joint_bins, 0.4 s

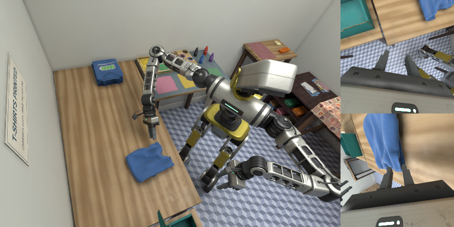R joints 54 90 -78 124 -77 34 38, 367 -257 67, 34 57 -75, -20 -73 -65, 26. L joints 93 62 -87 130 -92 71 12, 382 153 173, 25 -31 -92, -83 -55 -4, 45. Torso joints 382. Base. Camera 844 75 1028, -55 -30 -78, -63 77 15

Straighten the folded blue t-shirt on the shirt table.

132 129 133 132 124 141 103 60 128 106 122 118 129 118 107 115 129 128 128 128
